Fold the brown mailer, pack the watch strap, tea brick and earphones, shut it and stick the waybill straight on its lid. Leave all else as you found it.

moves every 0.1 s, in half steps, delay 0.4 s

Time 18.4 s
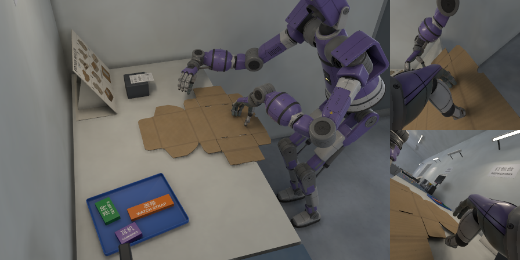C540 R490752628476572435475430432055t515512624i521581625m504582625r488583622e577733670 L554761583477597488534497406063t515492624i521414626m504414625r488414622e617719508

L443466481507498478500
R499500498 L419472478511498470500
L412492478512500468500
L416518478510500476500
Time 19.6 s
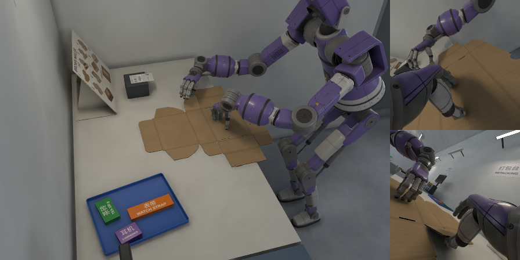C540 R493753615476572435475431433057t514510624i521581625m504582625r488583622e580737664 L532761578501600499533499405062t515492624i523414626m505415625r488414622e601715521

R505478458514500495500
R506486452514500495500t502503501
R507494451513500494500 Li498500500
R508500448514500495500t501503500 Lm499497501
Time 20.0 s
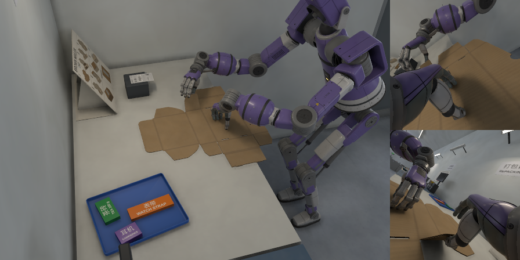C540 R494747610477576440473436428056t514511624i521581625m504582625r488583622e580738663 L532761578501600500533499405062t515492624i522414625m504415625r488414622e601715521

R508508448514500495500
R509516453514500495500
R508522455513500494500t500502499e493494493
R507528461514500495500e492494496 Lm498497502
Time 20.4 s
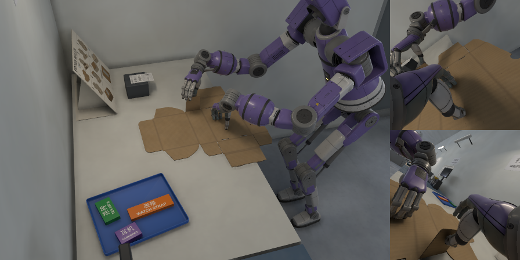C540 R496744600480583448471444422055t515512625i521581625m504582625r488583622e578737661 L531761578501600500533499405062t515492624i521414625m504415625r488414622e601715521

R503536466514500495500t501501499e492494491 Li499500500
R501544470514500495500e490492490 Lm498496502
R497548475513500494500t501499500e488490496
R496532488508500497500e493492500 Li501500500e501496497
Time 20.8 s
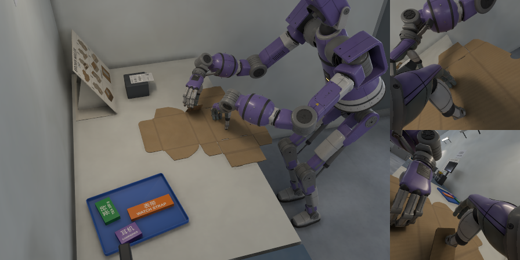C540 R498748591484588456469453417054t515513625i521581625m504582625r488583622e577736657 L531761578500600500533499405062t515492624i520414625m504415625r488414622e601715520

R501508497t500499500
R510466510 Lm498495502
R520424522
R533398533t500498500
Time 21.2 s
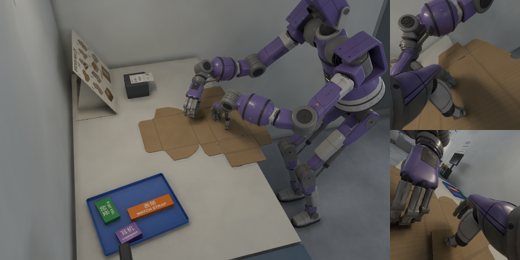C540 R499756586487593465468462413054t516513624i521581625m504582625r488583622e575733656 L531761578500600499533499405062t515492624i520414625m504415625r488414622e601715520

R541406535t499499500 L501518494
R532440524
R512476511
Li500501500
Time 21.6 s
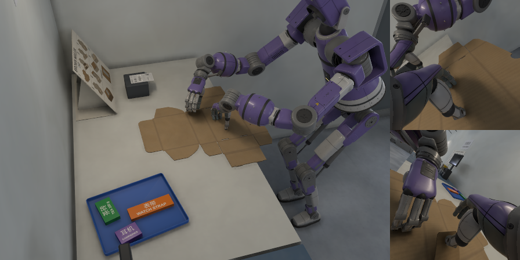C540 R503744590486593465468462413055t516512624i521581625m504582625r488583622e575733661 L531761577500600499533499406063t515492624i521414625m504414625r488414622e601714520

Lm498495502
hold
Li500501501
R497502499
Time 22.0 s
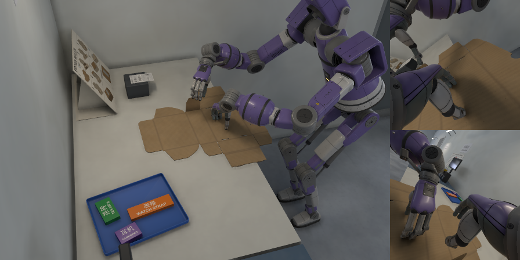C540 R507736593486593465468462413055t515512624i521581625m504582625r488583622e575733665 L531761577500600499533499406063t515492624i521414625m504414625r488414622e601714520

R494502499
Li501501500
R497502499
hold
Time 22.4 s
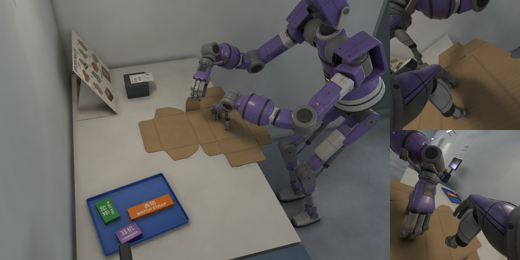C540 R507736593487593465468462413055t515512624i521581625m504582625r488583622e575733665 L531761577500600499533499406063t515492624i521414626m504414625r488414622e601714520

hold
R529506507511490505500t500496500i500504500m500504500r500504500 L503498493t500496500i500504500m500503501r500504500
R562512513520478508500 L502474489m500504500
R582514516525472512500 L497448478498496501500t500499500i499499500m501501499
R585514517525472512500 L492434464503494505500t500488499i499505499m500503498
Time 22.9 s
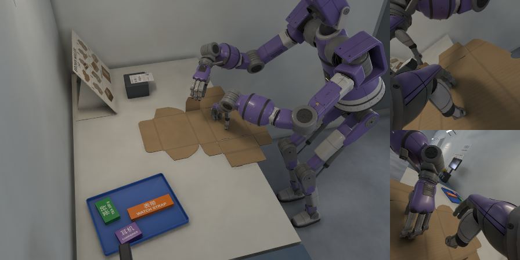C540 R507736593487593465468462413055t515512624i521581625m504582625r488583622e575733665 L531761577500600499533499406063t515492624i521414626m504414625r488414622e601714520

R583516511524472513500i500501500 L488458445513488508500t500499500i500501500m500502500
R582520506525472512500 L484484435520484515500t500490500i500506500m500505500
R582524502525472512500 L484500428524480517500t500505500i500499500m500501500
R579526498524474510500 L486498431525480519500i500499500
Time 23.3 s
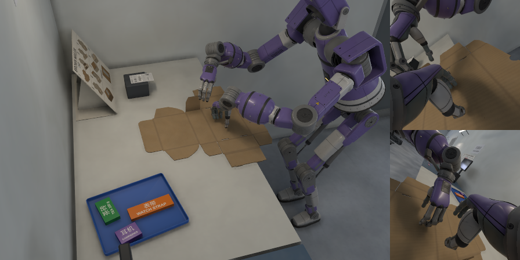C540 R519738596484596475483473405062t515508624i521585625m504586625r488586622e578735671 L531754574500600499535499406058t515489624i521416626m504416625r488417622e601711516

R578530497524472510500 L484500431525480519500m500499500
R573536493522474511500 L482500432525480519500
R560558492516482509500 L483500429527480518500e541518481
R545576495 L486498427527480518500
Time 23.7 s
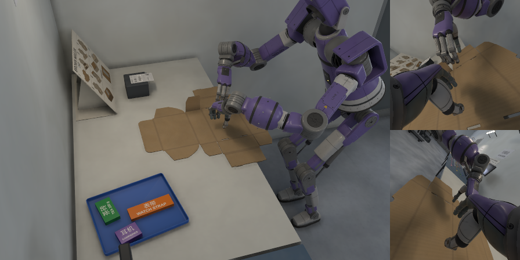C540 R535742597479597489503489401063t515508624i521586625m504586625r488586622e581736676 L527750562489599512544516412049t515484624i521420625m504419625r488417622e611714509

R526556499502498499500 L487498429525480519500
R510522500 L486498431524480517500
L485500430524480517500
L486500431525480519500
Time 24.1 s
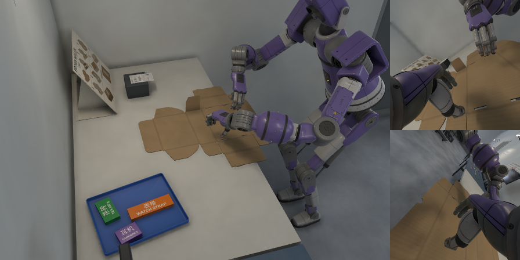C540 R548750597473596498518503402063t515508624i521586625m504586625r488586622e583737677 L524749550476594526552535422054t515488624i521419626m504418625r488417622e617717506

L488502433525480519500
L490504436524480517500
L493504459515486511500
hold
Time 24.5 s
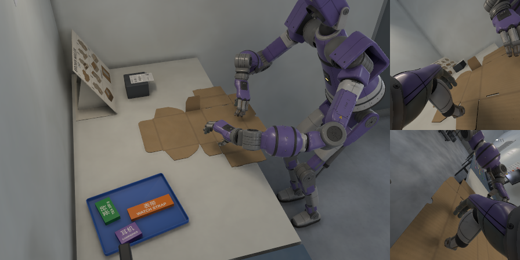C540 R551757596474596498519503402063t515508624i521586625m504586625r488586622e588740678 L520748534458582539556557440055t515488624i521418626m504418625r488417622e624723506

hold
hold
L500500500
hold
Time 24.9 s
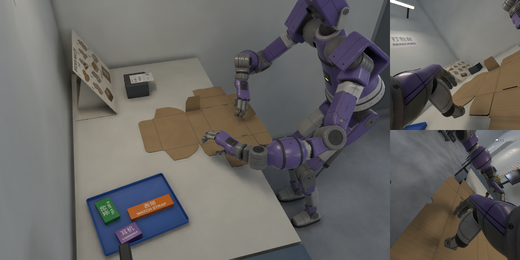C540 R551757596474596498519503402063t515508624i521586625m504586625r488586622e588740678 L517748523446571544556570455055t515488624i521419626m504418625r488417622e625727509

R502500499
hold
hold
hold
R500524500 L499514506
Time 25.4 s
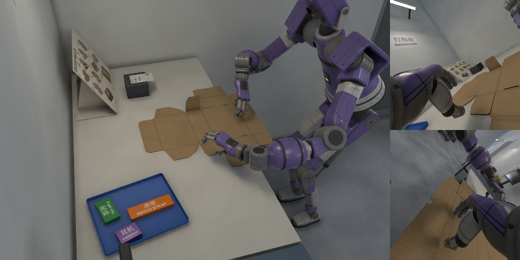C540 R551757596474596498519503402063t515508624i521586625m504586625r488586622e588740678 L517748524446572544556570455055t515488624i521419626m504418625r488417622e625727509

R499544498e523514501 L500528510500502500500
R500538500 L499540513
L497536514
L490526538
R496498501502502499500 L482510559
R471484501505502489500 L487502548e497506507
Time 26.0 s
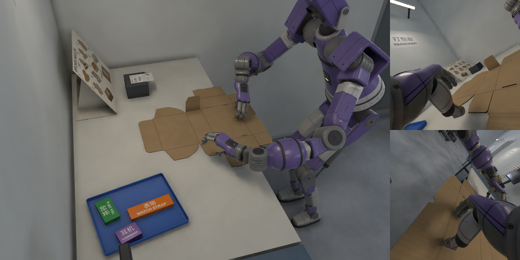C540 R551761596474597498519503402063t515508624i521586625m504586625r488586622e589741678 L517751525446572544556570455055t515488624i521419626m504418625r488417622e625728510

R440468501505502479500 L494500519
R414472496506502469500
R404490496506502467500
R410516497505500475500
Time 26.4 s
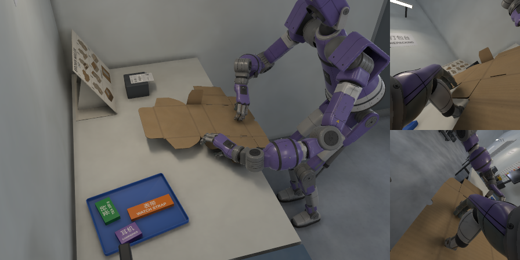C540 R551763596474597498518503402063t515508624i521586625m504586625r488586622e590742678 L516756532446572544555570455055t515488624i521419626m504418625r488417622e623731514

R421534499503500486500 L499498503
R453530499 L496492508t499500501
L493482515
Rm499501501 L492470520499500498500
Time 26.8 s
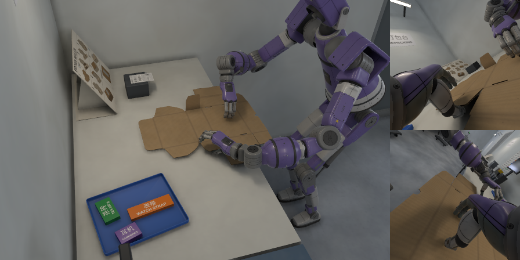C540 R537759596493600502518504402063t515508624i521586625m504586625r488586622e578735669 L515756534446572544555570455055t515488624i521418626m504418625r488417622e623730514

Ri498499500 L492462523498500497500t501498500
Ri498498500 L489462530495500493500t502497500
Rm498501501 L485468535493500490500
Ri497498501 L483474539492500489500
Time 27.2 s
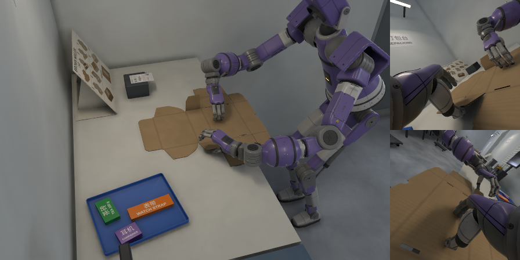C540 R527761595500600501519501402064t515508624i522587625m505585625r488586622e572730663 L514753536446572544555570455057t514490625i521418626m504418625r488417622e623730513

Rm498502502 L481478543492500489500t502497500
L482486544490500490500
L482492544490500490500
Ri498498500 L482502544491500487500e471474501
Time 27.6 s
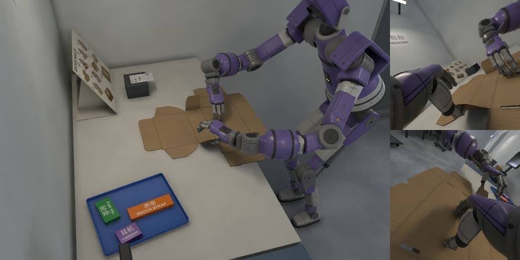C540 R527761595500600501519501402063t515508624i522587625m505585625r488586622e572730664 L513747541449575542558566452056t514489625i521418626m504418625r488417622e622727511

Rm499503501 L480508545491500487500e467476506
L481518543490500490500e469482512
Ri499498500 L483526541490500490500t501498499
L485534537491500487500
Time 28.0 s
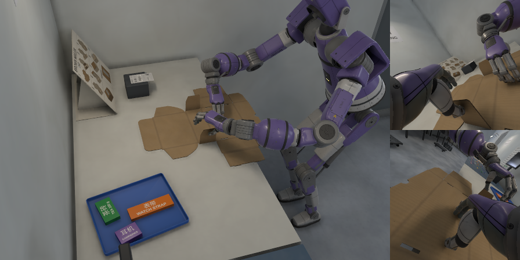C540 R527761595500600501519501402063t515508624i521586626m504585625r488586622e572730664 L510744550455582536563558448055t515488625i521418626m504418625r488417622e617722510

L486538532491500487500
L487542526490500490500
Rm499504502 L490542521490500490500
Ri499497500 L495530513t501500501
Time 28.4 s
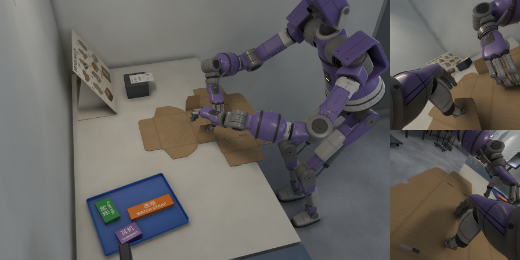C540 R527761595499600501519501402063t515508624i521586626m504585625r488586622e572730664 L507748559463588530568548444054t515487624i521418626m504418625r488417622e610718513

L501506504t501501501
Rm499504501 L514462495
L528418488
Ri500498500 L543394485t500501500
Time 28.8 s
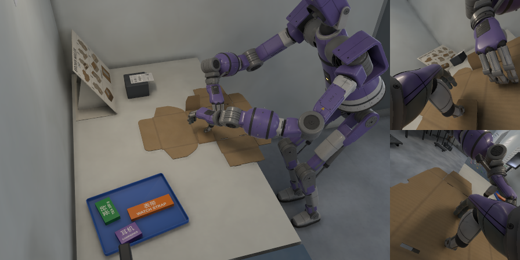C540 R527761595499600501519501402063t515508624i521586626m504585625r488586622e572730664 L505755564470592525571539442053t515487624i521418626m504418625r488417622e606718517

L551404489t499501500
Rm498505502 L534442493e522470465
L512476496
Ri501497500
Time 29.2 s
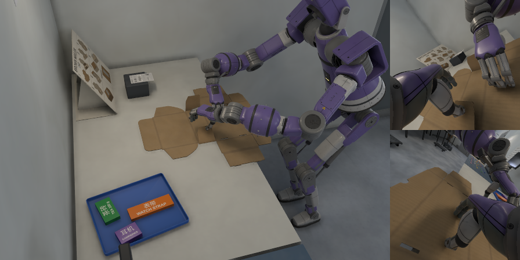C540 R527761595499600501519501402063t515508624i520586625m505585625r488586622e572730664 L509745563470592524571538441054t516487625i521418626m504418625r488417622e609713510

hold
Rm497505502
hold
L497504499
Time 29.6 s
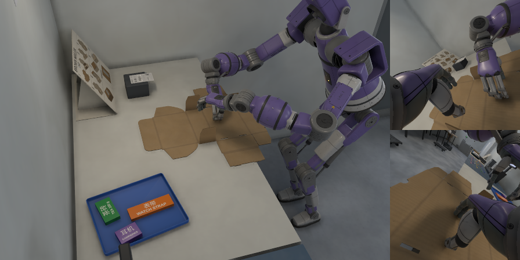C540 R526761595499600501519501402063t515508624i520586625m505585625r488586622e572730664 L515735562470592524571538441055t515488625i521418626m504418625r488417622e612709505

hold
Ri500498500
hold
hold
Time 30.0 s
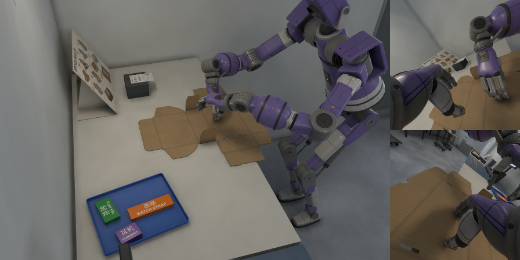C540 R526761595499600501519501402063t515508624i521585625m504586625r488586622e572730664 L515735562470592524571538441055t515488625i521418626m504418625r488417622e612709505

Ri500499500 L538502510503500505500
Rm498505502 L581504519508500509500
L609506520510500510500
L609506520511502512500
L609508520511502512500
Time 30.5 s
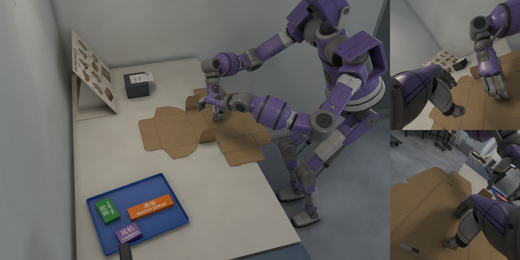C540 R526761595499600501519501402063t515508624i521585625m504586625r488586622e573730664 L515735562470592524571538441055t515488625i521418626m504418625r488417622e614710504

L609508520510502510500
Ri500500501 L611510520510502510500
Rm499505502 L602514524511502512500
L593532535512502511500
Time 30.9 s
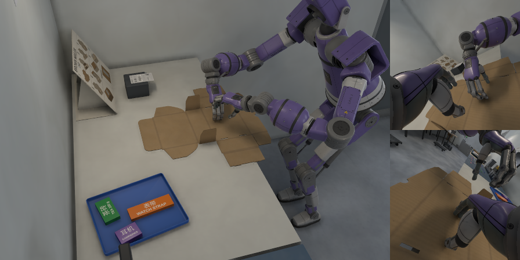C540 R526761595499600501519501402063t515508624i521585625m504586625r488586622e573730664 L534735566464588529568547444055t515488625i521418626m504418625r488417622e629712497

L584550547512502511500
L577560551508502509500
L574562551506500508500
L555572547
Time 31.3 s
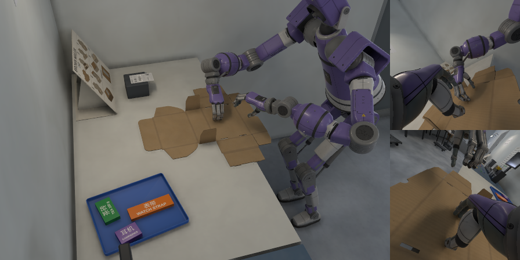C540 R526761595499600501519501402063t515508624i521585626m504586625r488586622e573730664 L556737570456583535563556447055t515488625i521418626m504418625r488417622e649713493

Ri499500499 L529582541
Rm499504501 L480578524
L441560507
Ri500501500 L442520497
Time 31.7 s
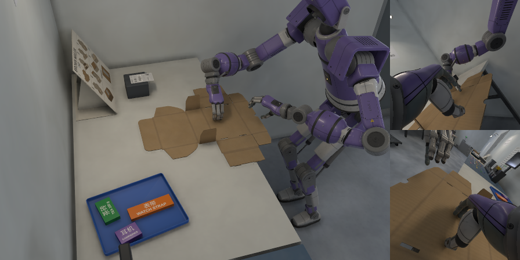C540 R526761595499600501519501402063t515508624i521585626m504587626r488586622e572730664 L572747580451577541559564450055t515488625i521418626m504418625r488417622e665723499

L467486494
Rm500503502 L486462497497500495500
L490456500493502490500t496495500
Rm501502502 L484452501490502490500t496494500
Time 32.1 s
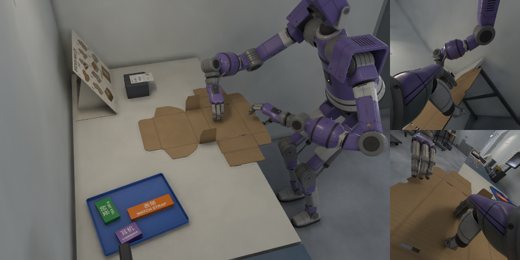C540 R526761595499600501518501402064t515508624i520585625m503587625r488586622e572730664 L569763586450576541559564451056t517490625i521418626m504418625r488417622e662732506

Ri501501501 L477454499490500490500t495493500
L469454497490492490500t496492500
Ri501501500 L464460493492484489500t496492499
Rm501501502 L459464490492478489500t497492499
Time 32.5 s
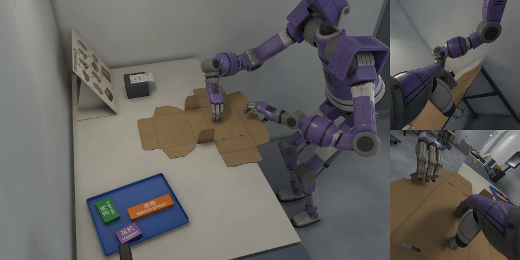C540 R526761595498600501518501402064t515508624i520586625m503587625r488586622e572730664 L567756585454580539561560449059t517492625i521418626m504418625r488417622e657730504

Rm502501501 L455470488492476489500
L452474487492474489500t498494500
Rm502501501 L451482485492474489500t498493500
Ri500499500 L449490482493474490500e446516530
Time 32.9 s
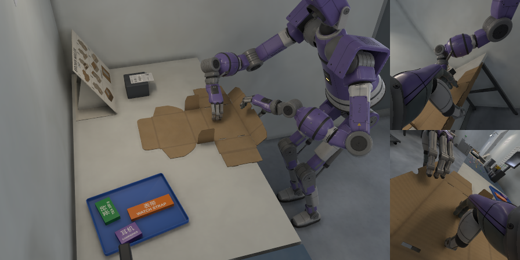C540 R526761595498600501518501402064t515508624i521586626m503587625r488586622e572730664 L561749584458585531569552450056t514489624i521418626m504418625r488417622e650733507

Rm502500501 L447498480494474492500e452512529
Ri499499500 L449508479496474491500t498492500
L454516479496474491500
L456524479496474491500t497492499
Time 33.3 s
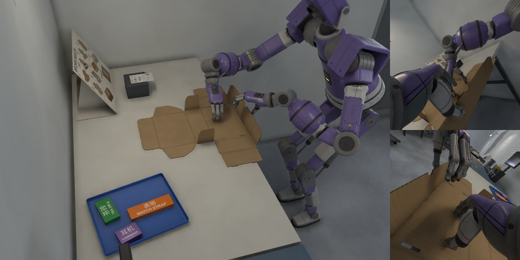C540 R526761595498600501518501402064t515508624i522587625m503587625r488586622e572730664 L554745582460589521580545460057t515490624i521418626m504418625r488417622e643737513

Rm502499501 L460526481497476492500
Rm502499502 L473520485498484497500t496494499
Lt496495499
hold
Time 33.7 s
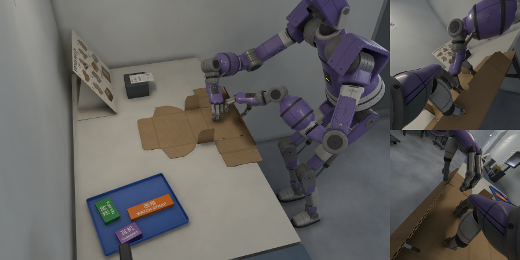C540 R526761595498600501518501402064t515508624i521586625m504587625r488586622e572730664 L543747578464593511590537476054t516487625i521418626m504418625r488417622e633741521

Lt494493500
Lt494493500
Rm501499501
Rm501498501 L499506491t493493499
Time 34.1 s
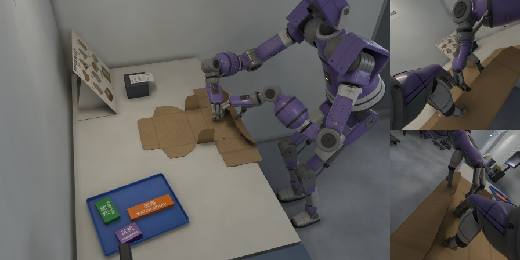C540 R526761595498600501518501402064t515508624i521586625m504587625r488586622e572730664 L540750577466594507593534484055t517489624i521418626m504418625r488417622e631742524

L518496477501508504500
L539486465502516506500
L547482462506526508500t494496499
Ri501500500 L542482473508532511500t497499500
L538484474509536513500t498500500
Ri501501500 L539486473511538512500t500501501
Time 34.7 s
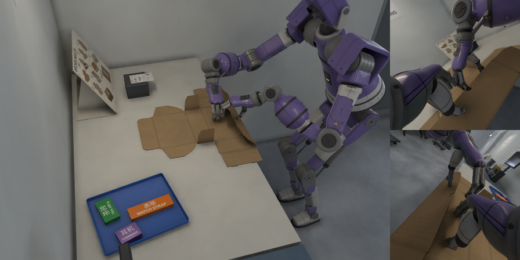C540 R526761595498600500518501402064t515508624i521586625m504587625r488586622e572730664 L541749576466594507592535482052t515486624i521418626m504418625r488417622e632741522

Rm501498502 L538482471510538510500t500502500
L536480475510536510500t501503500
L533480477510534510500t501503500
L533486477508530509500t501503500
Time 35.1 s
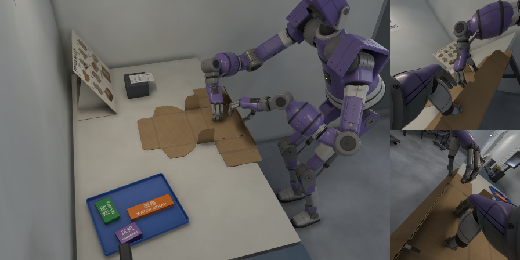C540 R526761595498600500518501402063t515508624i521586625m504586625r488586622e572730664 L551745569462590521582544463050t511483624i521418626m504418625r488417622e647729503

Ri499500500m500498501 L531488474507526507500t501502500e524440471
L531486474507526507500t501502500
L532482476508528509500t501501500
L534480479510532510500t501500500
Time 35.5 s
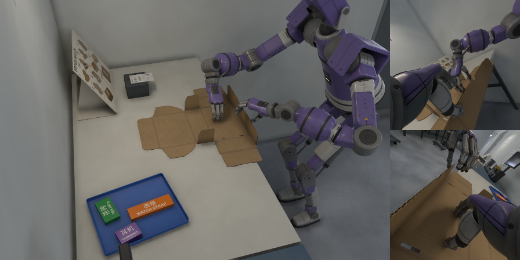C540 R526761595498600500518501402064t515508624i522586625m504586625r488586622e572730664 L557742566462586534569551449053t513486624i521418626m504418625r488417622e652716494

L538482478510534510500
L538494478510536510500
L537510477509536513500
L520548484507528510500e496540519
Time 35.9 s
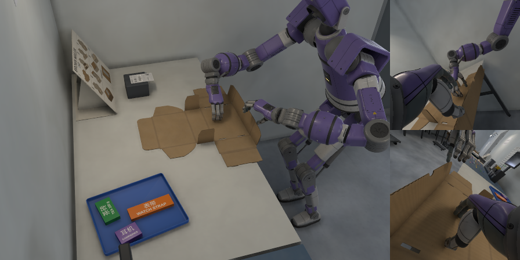C540 R526761595498600500518501402064t515508624i521586625m504586625r488586622e572730664 L565738560465581547554558439055t514489624i521418626m504418625r488417622e659709490

L499582491
L470566485502506499500
Ri501499501 L444520468
L434488468
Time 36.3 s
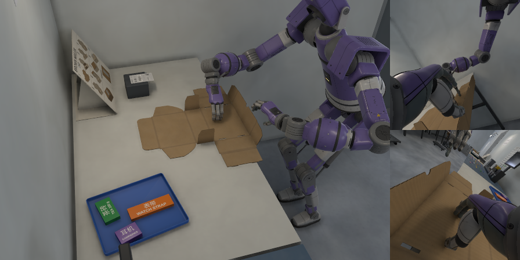C540 R526761595498600501518501402064t515508624i521586625m504586625r488586622e572730664 L572738556470575560533566433055t515488624i521418626m504418625r488417622e661714493

L437490480
L443496496
L445496504e449506511
L447496518497500499500
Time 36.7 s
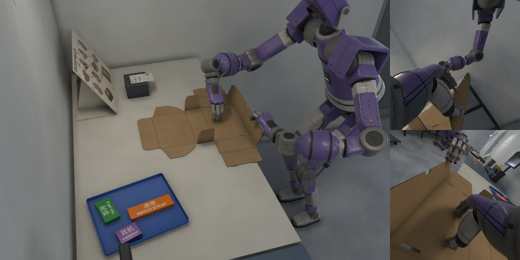C540 R526761595498600501518501402064t515508624i521586626m504586625r488586622e572730664 L565747552473573562530568433055t515488624i521418626m504418625r488417622e652722497

L453496528494502499500t498500500
Ri500499499 L466494538492506498500t497499500
L476492546491510497500
L489492551488510496500
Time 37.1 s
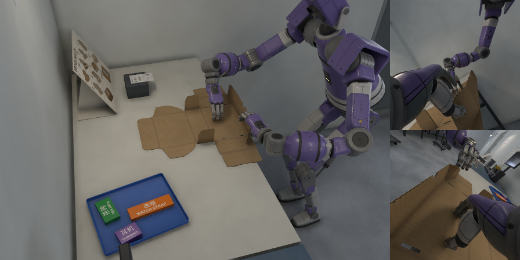C540 R526761595499600501518501402064t515508624i521586626m504586625r488586622e572730664 L555746551473574562530568433055t517489624i521418626m504418625r488417622e644724500

L499494554488510496500
L506496557488510496500t499498500
L511498558489510495500e478490500
Rm501499502 L522502556488512496500t500497500
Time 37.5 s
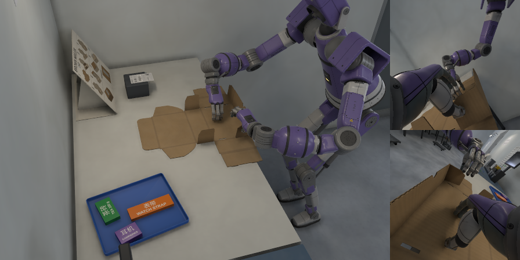C540 R526761595499600501518501402063t515508624i521585625m504586625r488586622e572730664 L548744559478578559528563427056t515489624i521418626m504418625r488417622e633723502

Ri500500501 L531508552488512496500
L536514545488510496500t501498500
L536518538489510498500
Ri500501500 L525514522493508497500t502498500
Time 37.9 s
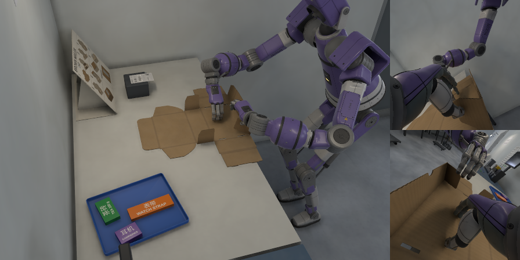C540 R526761595498600501518501402063t515508624i521585625m504586625r488586622e572730664 L550744571484583553524555420055t513489624i521418626m504418625r488417622e629722503

L511508509
hold
L500502500500500500500t502499500
L499500498t502500500
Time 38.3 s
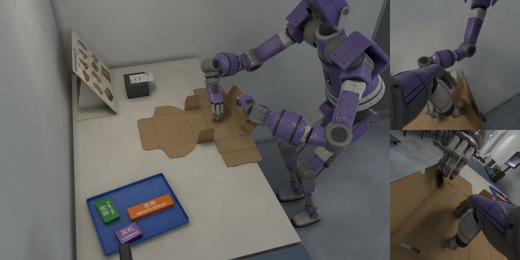C540 R526761595498600501518501402063t515508624i521585626m504586626r488586622e572730664 L557747579489588547518548414054t513488624i521418626m504418625r488417622e629722503

Rm501499501
hold
Lt502501501
L502486496500498500500
L508450487501496502500t502502500
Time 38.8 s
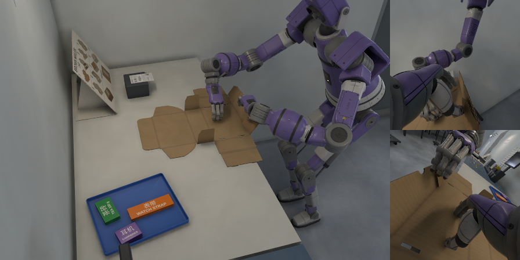C540 R526761595498600500518501402063t515508624i521585626m504586626r488586622e572730664 L558747580490588546518547414053t515487624i521418626m504418625r488417622e629722503

L517426471504490502500
L521432454508478504500
Rm500498501 L528458439511470505500e589460453
L532486431512466506500t499500500
Ri500501499 L533506426512464506500t498500500
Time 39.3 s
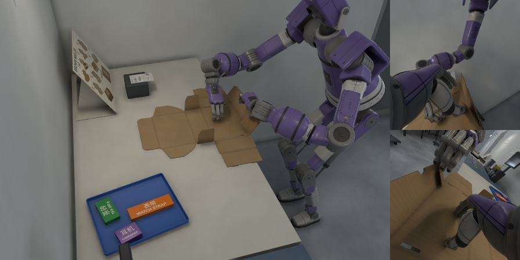C540 R526761595499600500518501402064t515508624i521586626m504586625r488586622e572730664 L560739577488588547520548415055t516488625i521418626m504418625r488417622e631718499

L535520424513464508500
L533526426512466506500
L532524431511470505500e584452491
Ri500500501 L529518441509474506500e567452495
